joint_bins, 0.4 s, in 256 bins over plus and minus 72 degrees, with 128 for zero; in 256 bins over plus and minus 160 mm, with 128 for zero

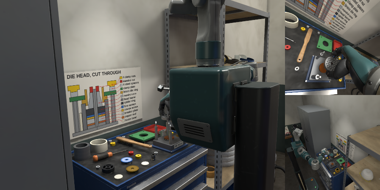R joints 116 83 -121 129 54 -70 73, 459 -309 177, -1 1 -100, 95 -32 -1, 49, tips 15 14 124, 24 78 126, 6 78 125, -10 42 56, -22 42 51. Torso joints 849. Base. Camera -296 634 496, 69 -70 -16, -72 -70 -4

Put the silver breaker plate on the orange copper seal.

123 131 126 125 124 136 123 90 128 128 128 128 128 128 128 128 128 128 128 128 128 128 128 128 128 128 128
